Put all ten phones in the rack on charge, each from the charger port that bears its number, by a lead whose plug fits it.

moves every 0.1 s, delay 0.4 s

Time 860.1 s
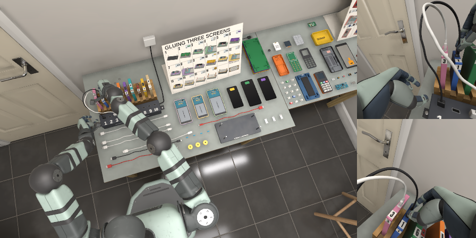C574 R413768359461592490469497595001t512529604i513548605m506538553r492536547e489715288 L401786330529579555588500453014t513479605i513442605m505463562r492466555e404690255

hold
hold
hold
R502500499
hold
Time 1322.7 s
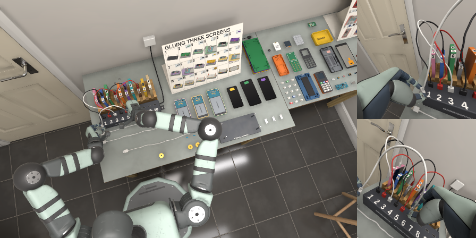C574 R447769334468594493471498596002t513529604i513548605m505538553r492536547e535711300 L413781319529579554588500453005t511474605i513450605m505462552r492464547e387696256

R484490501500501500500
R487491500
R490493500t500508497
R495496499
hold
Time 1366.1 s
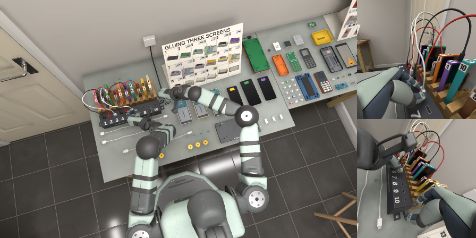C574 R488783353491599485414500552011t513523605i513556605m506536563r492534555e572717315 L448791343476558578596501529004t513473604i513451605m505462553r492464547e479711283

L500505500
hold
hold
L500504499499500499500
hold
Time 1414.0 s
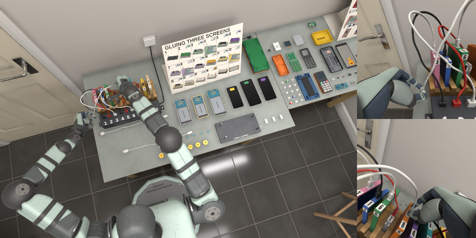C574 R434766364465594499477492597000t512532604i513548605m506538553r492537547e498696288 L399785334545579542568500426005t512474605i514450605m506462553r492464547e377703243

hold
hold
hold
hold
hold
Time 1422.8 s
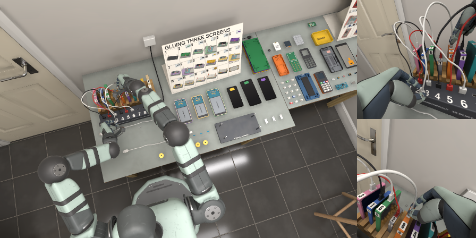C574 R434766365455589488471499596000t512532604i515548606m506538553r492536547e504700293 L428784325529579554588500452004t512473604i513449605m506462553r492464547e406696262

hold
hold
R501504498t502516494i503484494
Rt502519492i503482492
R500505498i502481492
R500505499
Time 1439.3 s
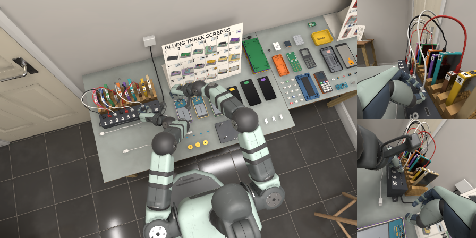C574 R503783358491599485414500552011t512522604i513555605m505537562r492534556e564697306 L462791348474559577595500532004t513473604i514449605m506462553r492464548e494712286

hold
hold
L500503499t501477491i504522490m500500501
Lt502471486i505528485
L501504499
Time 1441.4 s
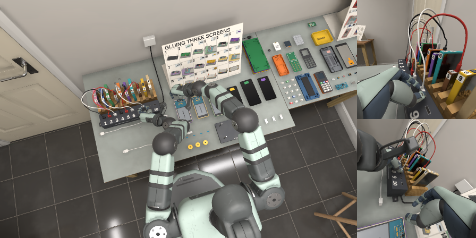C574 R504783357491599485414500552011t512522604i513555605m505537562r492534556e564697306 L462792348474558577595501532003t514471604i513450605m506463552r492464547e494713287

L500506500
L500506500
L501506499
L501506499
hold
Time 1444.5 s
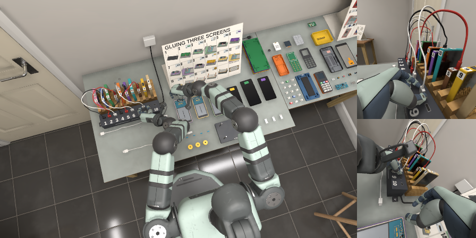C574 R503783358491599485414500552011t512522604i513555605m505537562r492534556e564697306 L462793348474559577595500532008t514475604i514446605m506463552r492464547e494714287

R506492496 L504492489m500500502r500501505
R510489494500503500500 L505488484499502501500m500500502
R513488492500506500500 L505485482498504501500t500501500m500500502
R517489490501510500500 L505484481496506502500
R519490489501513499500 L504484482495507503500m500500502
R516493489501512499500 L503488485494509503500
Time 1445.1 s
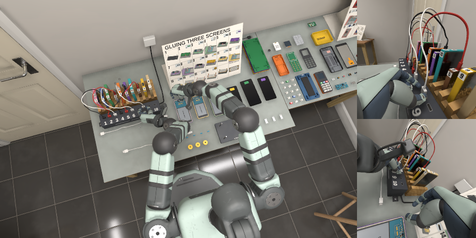C574 R505782357491598485414500552011t512522604i513555605m505537562r492534556e565695305 L463792346474559577595500532008t513475604i513445605m505463559r492466553e494712286

R512496490500509499500 L502492488493510503500
R509498491500507499500 L501495490492511504500m500500501
R508498492500505500500 L500495491492512504500
R508498491500504500500 L499495491492512504500
R508499491500504500500 L497496490493512504500
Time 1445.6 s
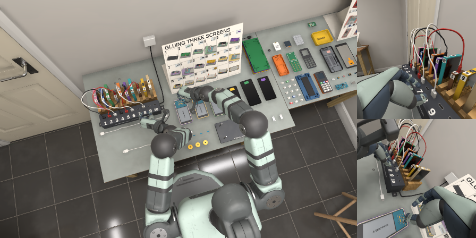C574 R513777352489599488425500567011t512522604i513555605m505537562r492534556e567683297 L466784337481564575598507519009t513476604i513446605m505463562r492466555e493700282

R507499491500505499500 L497496490493512504500
R506499492500505500500 L497497491492512504500
R505498492501504500500 L496497492492511504500
R505498492501504500500 L496497492492512504500
R505498492500504499500 L496497492492512504500
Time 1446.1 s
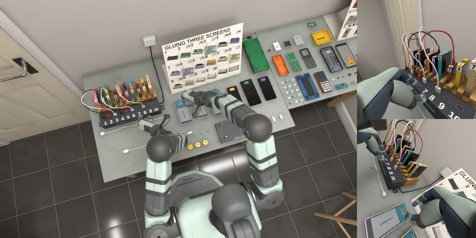C574 R517776348488599489432500573011t512522604i513555605m505537562r492534556e568679294 L466783332491573568599515496009t513476604i513446605m505463562r492466555e490693279

R505498492500504499500 L496497492493512504500
R505499492500504500500 L496498493493512504500
R505499493500505500500 L496499493492512504500
R505499494500505500500 L496498494492511504500
R505500494500504500500 L497498494492511503500
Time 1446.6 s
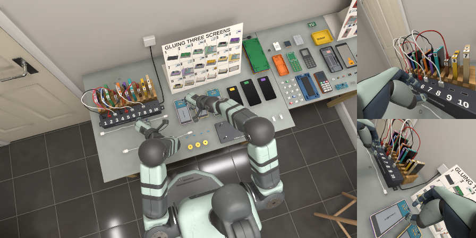C574 R520776345488599491437500578011t512522604i513555605m505537562r492534556e568677291 L464782329498581559595520475009t513476604i513446605m505463562r492466555e485688275

R505500494501504500500 L497498494492512504500
R506500494501504500500 L497499494492512504500
R506500494500504499500 L497499494493512504500
R507500494500504499500 L496499494493512504500
R506499494500503500500 L497500494492512504500
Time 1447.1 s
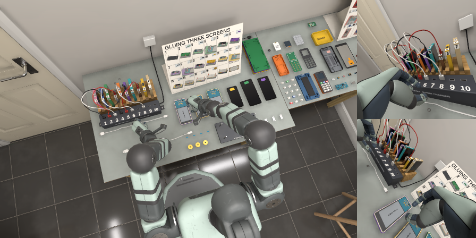C574 R523775342487599492444500583011t512522604i513555605m505537562r492534556e568674288 L462781325504589545585521452009t513476604i513446605m505463562r492466555e474682269

R506499494500503500500 L497501494492512504500
R506499495500504500500 L497501495492512504500
R506500495500504500500 L496501495492512504500
R506500495500503500500 L496501495492512504500
R506500495500503500500 L496501495492512504500
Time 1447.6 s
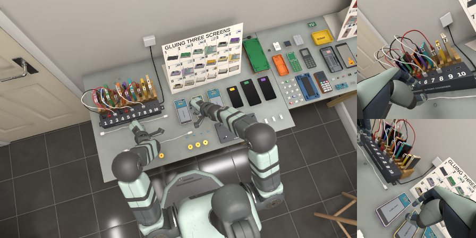C574 R525776340488599493449500586011t512522604i513555605m505537562r492534556e567673285 L460781322506594533573519434009t513476604i513446605m505463562r492466555e467679264

R506501495501503500500 L496501495492512504500
R506501495501504500500 L497502496493512504500
R506501494500504500500 L497503496493512504500
R505500495500503500500 L497503495492512504500
R505500496500503500500 L497503496493511503500
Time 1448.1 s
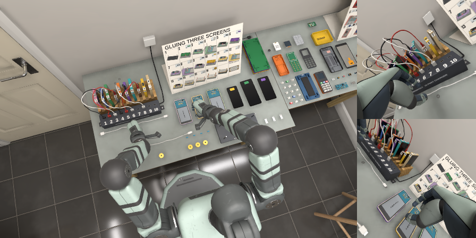C574 R528776337487599494455500589011t512522604i513555605m505537562r492534556e567671283 L458783319504599517554512416009t513476604i513446605m505463562r492466555e459677257

R505500497500503500500 L497502497494509503500
R504500497 L498502497495507503500
R503500497500501500500 L499501498496506502500
hold
R501500499 L500500499
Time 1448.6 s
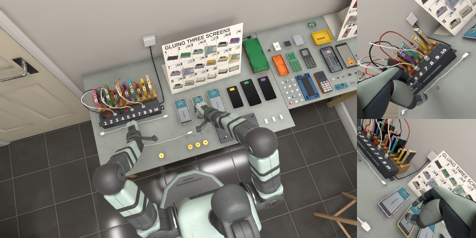C574 R531776335487599495461500592011t512522604i513555605m505537562r492534556e567670281 L456784317500600503535503406009t513476604i513446605m505463562r492466555e455678255

hold
hold
hold
hold
R502500499
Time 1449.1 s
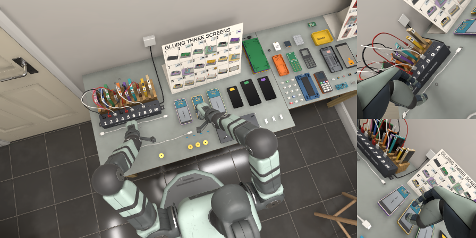C574 R531777335487599495462500593011t512522604i513555605m505537562r492534556e567670281 L455785316498600499528499404009t513476604i513446605m505463562r492466555e455678255

hold
hold
L501499499
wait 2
B500503500
B501513500
B503527500
B505540500
B506550500
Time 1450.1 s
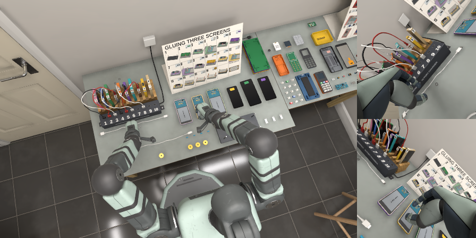C574 R532777335487599495462500593011t512522604i513555605m505537562r492534556e566670281 L455785316498600499528499404009t513476604i513446605m505463562r492466555e454678255

B506556500
B506557500
B506554500
R503499499500501500500 B505546500
B504536500
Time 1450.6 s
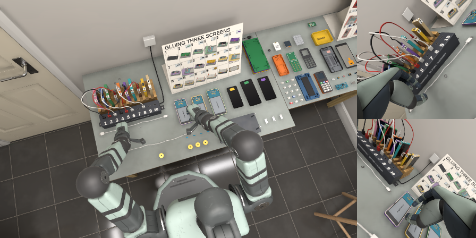C574 R514777332487599495462500593011t512522604i513555605m505537562r492534556e546670277 L437785313498600499528499404009t513476604i513446605m505463562r492466555e434678251

B502522500
hold
R505500500
hold
hold
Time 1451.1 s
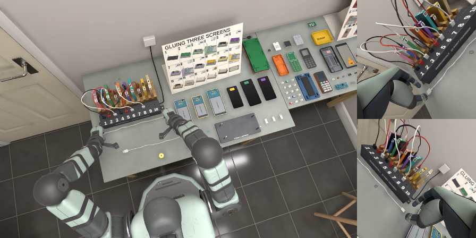C574 R491777327488599495463500593011t512522604i513555605m505537562r492534556e526670274 L414785309498600499528499404009t513476604i513446605m505463562r492466555e415678248

hold
hold
hold
hold
hold
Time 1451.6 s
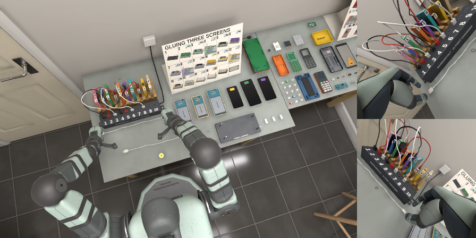C574 R491777327487599495463500593011t512522604i513555605m505537562r492534556e524670273 L414785309497600499528500404009t513476604i513446605m505463562r492466555e413678247

hold
L498503502501500498500i500499500
L494507505502500496500t500501500
L490512508502500493500i500499500
L488517510503500491500t500502500i500498500
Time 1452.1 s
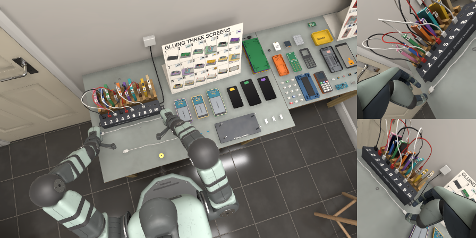C574 R490777327487599495463500593011t512522604i513555605m505537562r492534556e524670273 L413785309498600499528499404009t513476604i513446605m505463562r492466555e412678247

L489522511503500491500
L492524510503500492500
L496524508502500494500
L499523506
L500519504501500498500
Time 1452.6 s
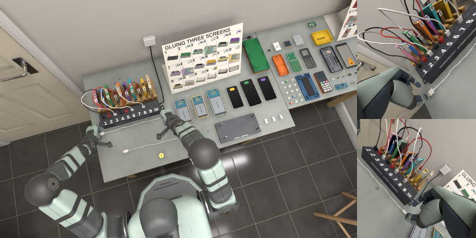C574 R489777327487599495463500593011t512522604i513555605m505537562r492534556e524670273 L409791313508600502528500404011t513478604i513444605m505463562r492466555e402687248

L501514503
L501507501
hold
hold
hold
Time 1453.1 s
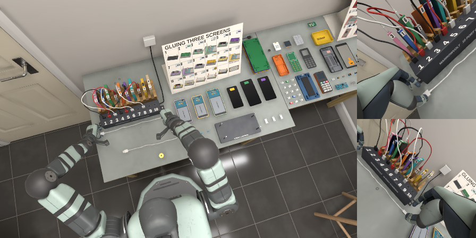C574 R489777327487599495463500593011t512522604i513555605m505537562r492534556e524670273 L407803317516599505528500404012t513478604i513443605m505463562r492466555e398697252

L501500499
L501503499
L501505500
L501505500
L500505500
L500506499
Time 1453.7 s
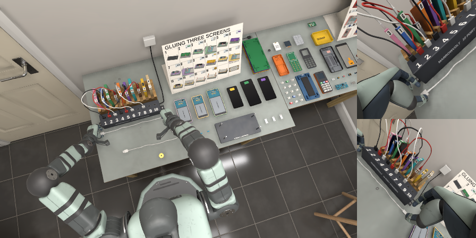C574 R489777327487599495463500593011t512522604i513555605m505537562r492534556e524670273 L407805317517599505528500404012t513478604i513443605m505463562r492466555e398698253

L501505499
L501503499
L502502498
L502502497
L502502497
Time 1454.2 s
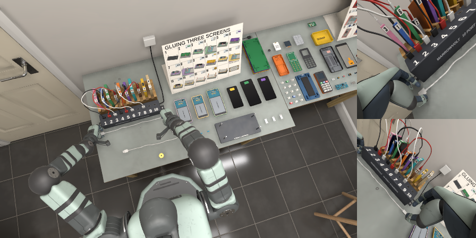C574 R489777327487599495463500593011t512522604i513555605m505537562r492534556e524670273 L407808317516599505528500404012t513478604i513443605m505463562r492466555e398701255

L502500496500500501500
L502499494500499502500
L503499494500499502500
L503499494499499502500
L503499494499499503500
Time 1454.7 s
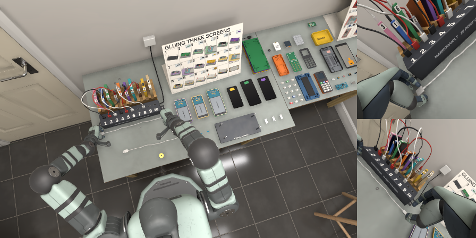C574 R489777327487599495463500593011t512522604i513555605m505537562r492534556e524670273 L407809316516599505528500404012t513478604i513443605m505463562r492466555e398701255

L504499493499499503500
L504499493500499502500
L503499493499499503500
L503499494498498505500
L503499496497498508500
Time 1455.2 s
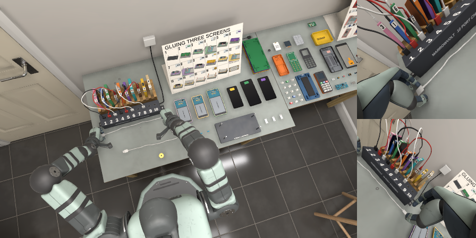C574 R489777327487599495463500593011t512522604i513555605m505537562r492534556e524670273 L408809313512599504530500405012t513478604i513443605m505463562r492466555e399699256

L504499497497497509500
L504500496497497509500
L504500496497498509500i499501500
L504499496496498509500
L504499496496497509500
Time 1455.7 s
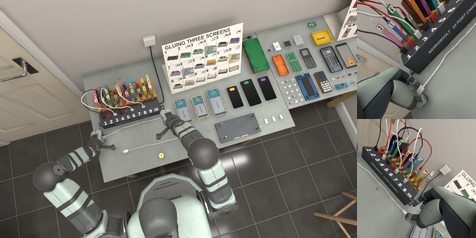C574 R489777327487599495463500593011t512522604i513555605m505537562r492534556e524670273 L409809311503600501533500405012t513478604i513443605m505463562r492466555e405697259

L504499496497497510500
L504500496496498511500
L504500497495498513500
L504500498495498514500
L505500498495498514500
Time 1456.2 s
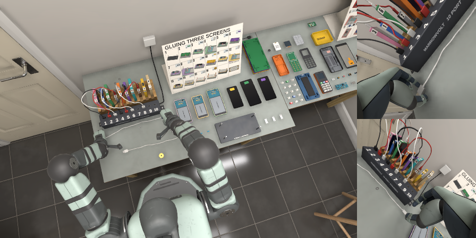C574 R489777327487599495463500593011t512522604i513555605m505537562r492534556e524670273 L410809309489599495537500407012t513478604i512443606m505463562r492466555e414696265

L505500497495498514500
L504500497495498514500
L503499499496499512500
L502500500496499510500
L501499502497499509500e512514506
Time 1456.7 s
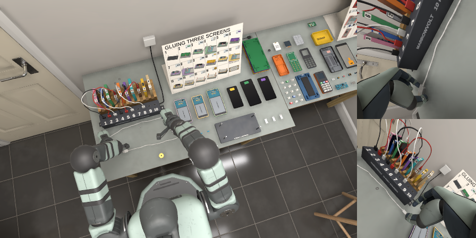C574 R490777327487599495463500593011t512522604i513555605m505537562r492534556e524670273 L411809308466593486540501409012t513478604i512443606m505463562r492466555e434700274

L501500501497499509500
L500499500498499506500
hold
hold
hold
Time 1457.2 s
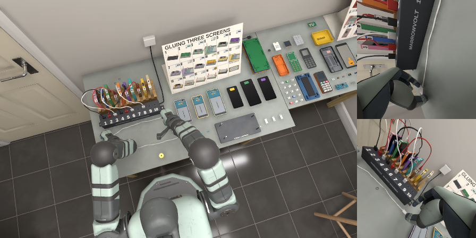C574 R490777327487599495463500593011t512522604i513555605m505537562r492534556e524670273 L412809308450584479542502409012t513478604i512443606m505463562r492466555e443705277

hold
L501500500e496503501
L501500501500497500500
L501500501500494500500e495507502
L502500501500492500500
L502500500500491500500e495509502
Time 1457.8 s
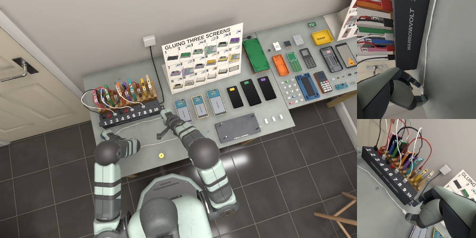C574 R490777327487599495463500593011t512522604i513555605m505537562r492534556e524670273 L412809308446581477543503410012t513478604i512443606m505463562r492466555e445707277

L501499500500491500500
L501499500500491500500
L501499501500492500500
L501500501500492500500
hold
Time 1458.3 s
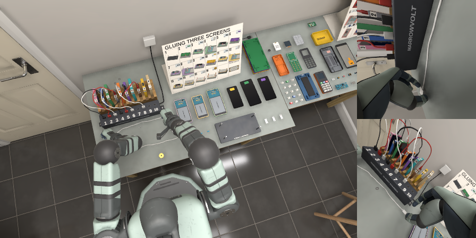C574 R490777327487599495463500593011t512522604i513555605m505537562r492534556e524670273 L413809309449581471552503414012t513478604i512443606m505463562r492466555e443710278

L500500500500498501500
hold
L501499499500500500500
hold
hold
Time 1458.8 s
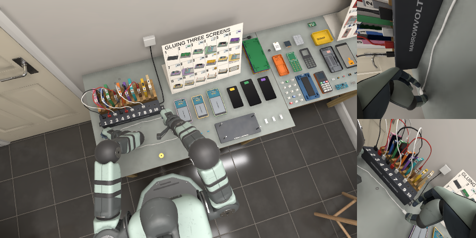C574 R490777327487599495463500593011t512522604i513555605m505537562r492534556e524671273 L413809309453581465563503422012t513478604i512443606m505463562r492466555e444712279

L500500499
L499501498
hold
L499501498
hold
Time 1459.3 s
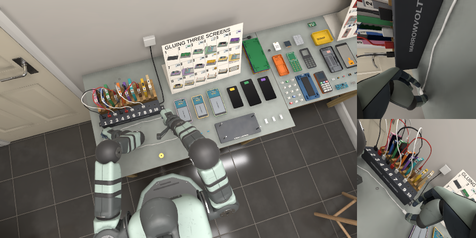C574 R490777327487599495463500593011t512522604i513555605m505537562r492534556e524671273 L413809309453581464563503423012t513478604i512443606m505463562r492466555e444712279

L500501499
Li500502500
Lt501496501i501506500
Li501506500
Lt501496500i501506500
Lt501493500i500506500
Li500506500
Lt502494498i501505498
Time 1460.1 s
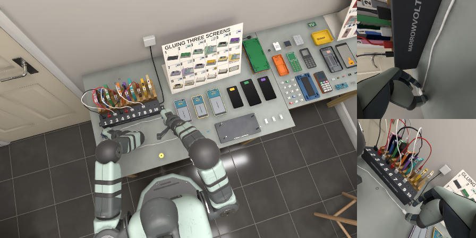C574 R490777327487599495463500593011t512522604i513555605m505537562r492534556e524671273 L413810309453581464563503423010t512477605i513447606m505463562r492466555e444713279

Lt502489496i502510495m500500498r500500498
L499501498t503484494i503515493m500500497
Lr500500497
Lm500500497
L500500498t502484495i502516494r500500498
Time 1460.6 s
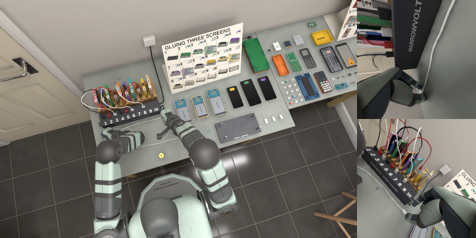C574 R490777327487599495463500593011t512522604i513555605m505537562r492534556e524671273 L413809309453581464563503423006t511475605i513451606m505463562r492466555e444713279

R500500499 L500496498t502480493i503521491m500500497r500500498
L500490498t502482494i503519492r500500498
R499502499 L501482498501501499500t502488496i502513495m500500497r500500498
R499503499500501499500 L503475497501502498500t503490497i499509496r500500498
R499503498 L504471496502503496500t505491498i496509496m500500498r500499498
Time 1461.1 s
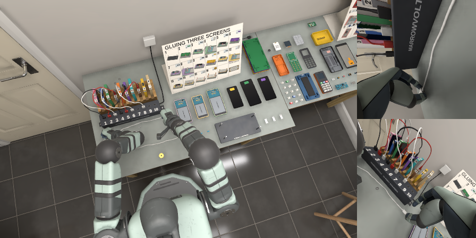C574 R490777327487599495463500593011t512522604i513555605m505537562r492534556e524671273 L413810309453581465563503423004t512474604i513451605m505463558r492466552e444713279

R499503498501501499500e499503506 L505469495502505494500m500500498
R499504499e503503509 L506469495503506494500m500499498
R499504499500501499500e503504509 L508469495503506494500
R499505499500501499500 L509469495503505493500t501489497r499499499
R499504499501502499500 L509467496503505493500
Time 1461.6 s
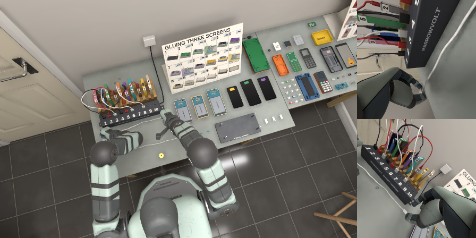C574 R489778327488599495464500593011t512522604i513555605m505537562r492534556e523671274 L414799308455583468560502420005t512475604i514451605m505463554r492466548e440699274

R498504499 L508467497503506493500
R498504499 L508467499503506493500
R499504499500501500500 L510468500503506494500
R500504500500501499500 L511469500502505494500
R500504500500501499500e498504505 L511469499502505494500
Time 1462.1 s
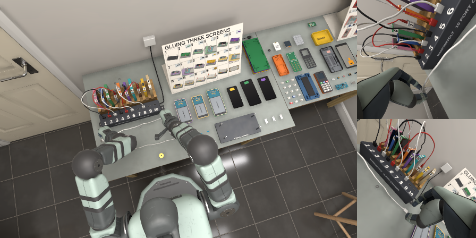C574 R489781327490599496466500594011t512522604i513555605m505537562r492534556e523673276 L418784306462589476553500415006t513475605i513451605m505462553r491465547e435685265

R500504499501501499500e501504506 L511469499503505493500
R500504499 L511469500503506493500
R500504498500501499500e502505507 L511469500503506494500
R499504499500502499500 L511469501503505494500
R499504500 L511470502503505494500e487494481
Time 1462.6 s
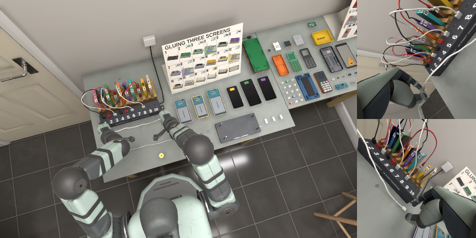C574 R488783327491600496467500595011t512522604i513555605m505537562r492534556e521674277 L423768307470594484544499410006t513475605i513451605m505462553r491464547e428673251

R499504500501501499500 L511470503502505495500
R500504500 L511470503502504496500
R500504499 L511473504502503496500t500489497r500499500
R501503499500501500500 L511475506501503497500
R500503499e500504504 L508480506501502498500
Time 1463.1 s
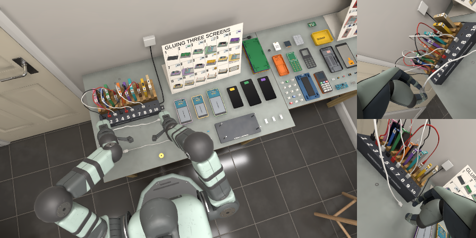C574 R487786327492600497470500595011t512522604i513555605m505537562r492534556e520676279 L430751308481598493533500406006t513475605i513451605m505462553r491464547e421667236

R499502499e503504506 L506485504501501498500
L504492501
hold
hold
hold
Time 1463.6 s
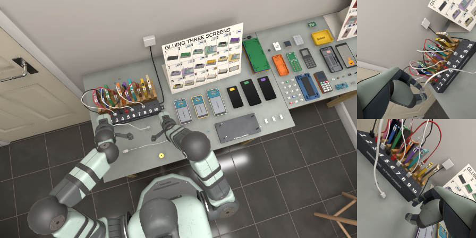C574 R487788327493600498471500596011t512522604i513555605m505537562r492534556e519678281 L434739311486599496529500404005t512475605i513451605m505462553r491464547e422665231

hold
R498504501501499500500
R495508502501497500500
R492512502501494500500
R489515502501492500500
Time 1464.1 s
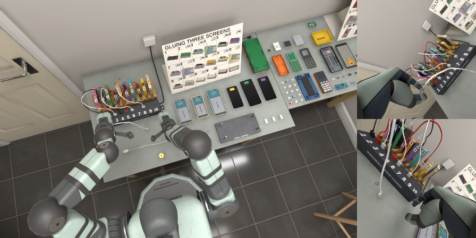C574 R487788327493600498471500596011t512522604i513555605m505537562r492534556e520678281 L435738311486599496528500404005t512475605i513451605m505462553r491463547e422665231

R486518501502491501500
R483519499502490501500
R482517497502490501500e500519516
R482515496501490501500e505519518
R483513495501490501500
